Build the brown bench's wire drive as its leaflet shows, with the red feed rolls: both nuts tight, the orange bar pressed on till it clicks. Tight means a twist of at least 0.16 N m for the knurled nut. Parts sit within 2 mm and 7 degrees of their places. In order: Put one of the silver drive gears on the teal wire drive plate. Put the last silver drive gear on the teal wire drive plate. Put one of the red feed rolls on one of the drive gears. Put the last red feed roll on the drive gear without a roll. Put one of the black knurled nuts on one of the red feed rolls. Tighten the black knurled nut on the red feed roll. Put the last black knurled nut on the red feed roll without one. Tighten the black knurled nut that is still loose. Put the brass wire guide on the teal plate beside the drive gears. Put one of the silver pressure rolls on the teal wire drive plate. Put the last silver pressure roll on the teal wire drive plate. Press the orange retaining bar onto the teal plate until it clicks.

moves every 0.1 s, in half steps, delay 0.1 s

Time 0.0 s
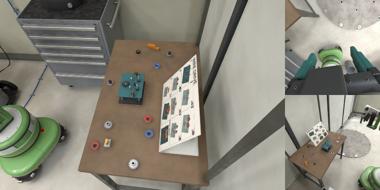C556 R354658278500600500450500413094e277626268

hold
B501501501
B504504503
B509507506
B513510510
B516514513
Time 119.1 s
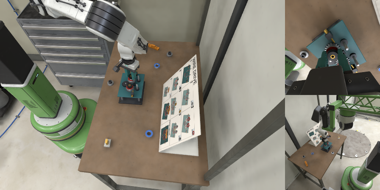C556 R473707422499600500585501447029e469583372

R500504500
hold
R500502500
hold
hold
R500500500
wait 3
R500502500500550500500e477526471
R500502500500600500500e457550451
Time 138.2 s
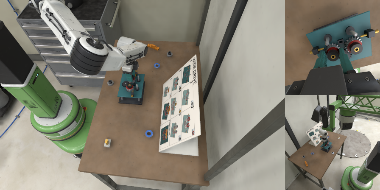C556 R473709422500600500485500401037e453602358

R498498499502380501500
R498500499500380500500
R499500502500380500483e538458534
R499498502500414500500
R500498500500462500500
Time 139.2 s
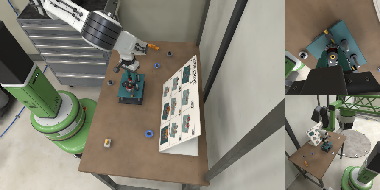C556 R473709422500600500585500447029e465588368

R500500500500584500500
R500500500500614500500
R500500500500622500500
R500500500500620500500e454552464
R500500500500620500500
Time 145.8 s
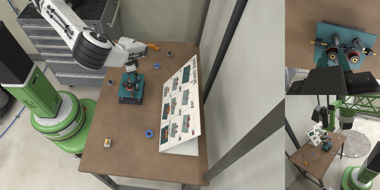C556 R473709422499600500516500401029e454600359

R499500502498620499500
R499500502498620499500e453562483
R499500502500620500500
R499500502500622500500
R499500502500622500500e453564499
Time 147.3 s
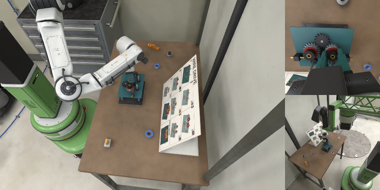C556 R472709422499600500501500600029e418648360

R502500501498612499500e458568552
R502500501498572499500
R502500501498528499500
hold
hold
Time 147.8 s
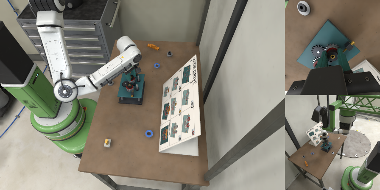C556 R472709422499600500571500571029e409662370

R502500501500512500500e504494495
R502500501498526499500e508488490
R502500501498532499500e509486488
R502500501500534500500e510486487
R502500501500534500500e511486487
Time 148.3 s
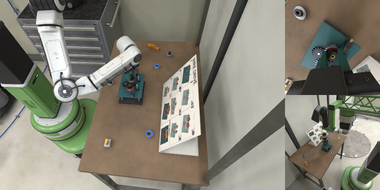C556 R472709422499600500581500559029e410660368

R502500501498534499500e511486487
R501500503498534499500e511486489
R501500503500534500500e508490490
R501500503500534500490
R501500503500534500500e503500499
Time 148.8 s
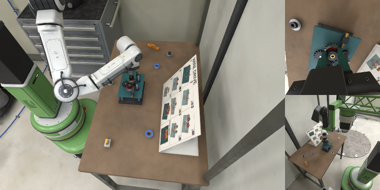C556 R473709422499600500595501531028e412656365

R501500503500536500500e504492495
R502500501500534500500
R502500501500524500500
hold
hold
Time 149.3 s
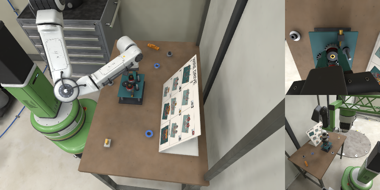C556 R473709422499600500600501505029e412656366

hold
hold
R502500501501502498514
R502500501501502498509
hold
hold
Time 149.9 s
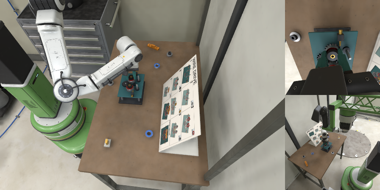C556 R473709422499600500600501503031e412656366

R499500502
hold
R498492499e510488491
R498476499e522470477
R493462484500494500494e513456467
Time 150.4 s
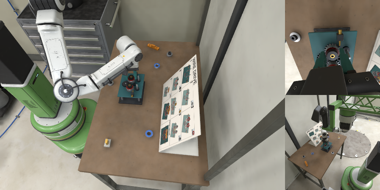C556 R473708422500600500600500503038e413656365

R486454458500486500500
R476462430500466500500
R467480409500438500500
R464494400500416500500
R464500400500406500500e430406455
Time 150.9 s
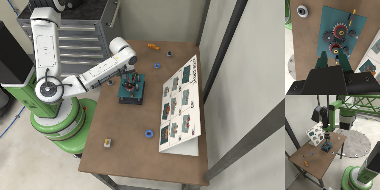C556 R467700406500600500593500537032e406640353

R465504404500400500500e435412468
R467508409500398500500e447418477
R468512412500398500500
R470518417500400500500e472420484
R473520422500402500500
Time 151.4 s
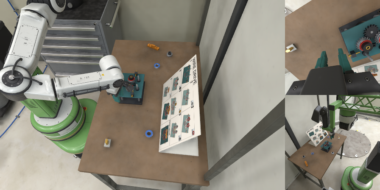C556 R458702381500600500527500596032e391616344

R474524425500404500500
R474526425500406500500
R474526425500408500500
R474526425500410500500
R473526422500412500500
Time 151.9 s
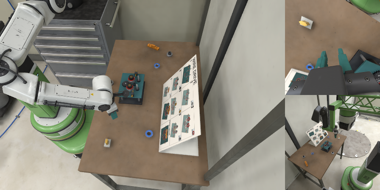C556 R451709361500600500444500583032e386603343

R472528420500414500500
R471528422501418498500e476512506
R472526429499432497500e471524508
R477522439498446499500e476526508
R484516455498462499500e490520504
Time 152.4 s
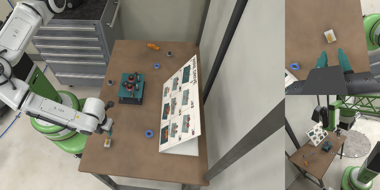C556 R443716341501600500404501527032e380603344

R490510470500478500500e492512503
R495504485500490500500
hold
R499500502
hold
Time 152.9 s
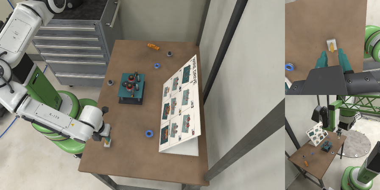C556 R441718335501600500401501512032e378606345

hold
R500502500
R503514499499500502500
R503528497e507532503
R503536499e496550509
R501534498e499544508
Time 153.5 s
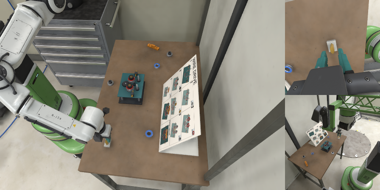C556 R442721335500600500401500512032e379609345

R501528498e505526504
R500520500e506514502
Re502506501
hold
hold
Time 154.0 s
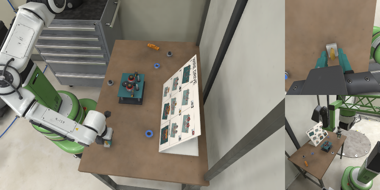C556 R442728335500600500401500512032e379616346

R500498500499500502468
R500500500
hold
hold
hold
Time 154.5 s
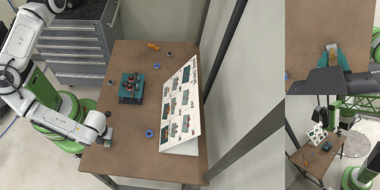C556 R442728335499600500401499512022e380616346

hold
hold
hold
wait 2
R500482500
R501464503
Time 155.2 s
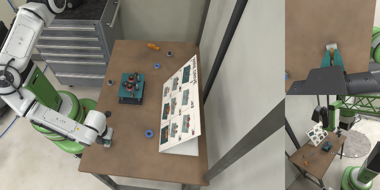C556 R442727335499600500401499512011e380616346

R504442512
R510428528
R522432554e500456494
R534446578
R540454593
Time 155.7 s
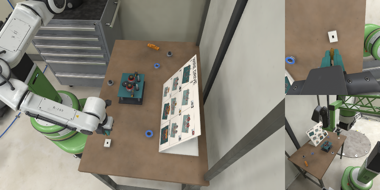C556 R446712343500600499401500512011e379605345

R542456596
R542458596501500498500
R540460595
R541460598e554496494
R542460596
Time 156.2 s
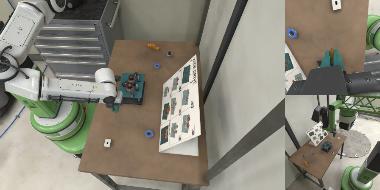C556 R457700369500600499401500512011e390599342

R543466599
R542476601
R544486601
R544494601e597534515
R544502601
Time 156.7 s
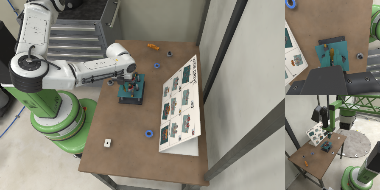C556 R468694395500600500401500512011e411601342

R540512593501498498500
R530530570
R518544542
R506542517
R502530505
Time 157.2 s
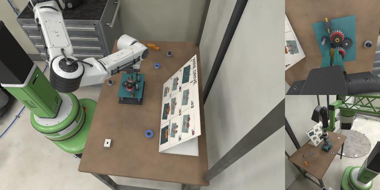C556 R476701414501600500401501512011e433612349

R500516500
hold
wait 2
R500500500
R501504498501502503500
R501508498
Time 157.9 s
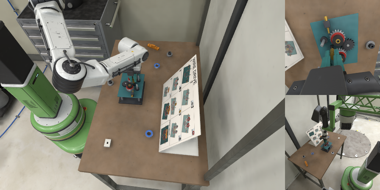C556 R477704414501600500401501512011e434615350

R501510498
R500508500
R500506500499500502500
R500506500
R500506500
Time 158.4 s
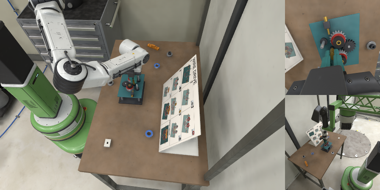C556 R477707413499600500401499512011e434616350

R500504500
R500502500
R498502499
R498504499
R500506500
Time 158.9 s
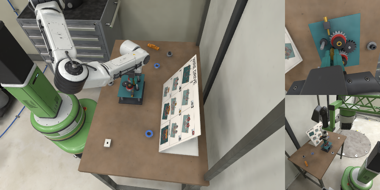C556 R477708413499600500401499512011e434617351

R500508500
R500506500
hold
R500502500
hold
hold
R500500500
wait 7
R500500500500500500514
R500500500500500500507
hold
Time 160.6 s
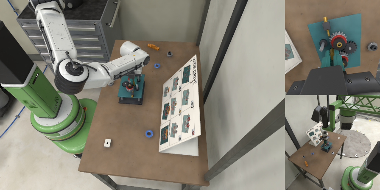C556 R477709413499600500401499512011e434618351

hold
hold
hold
R500496500
R499482502
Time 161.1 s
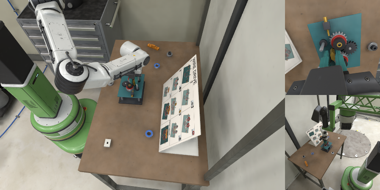C556 R477709413499600500401499512018e434618351

R492468503500498500524
R469458513500492500500
R445458524501480498500
R428472534501460498500
R418490539500442500500
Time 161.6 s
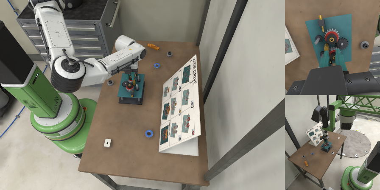C556 R471701416499600500400499505018e433612349

R420502539500432500500e520492508
R426510535500430500500e526498510
R432522531500430500500e536506518
R437534529500432500500e542514523
R445550525500432500500e547526529
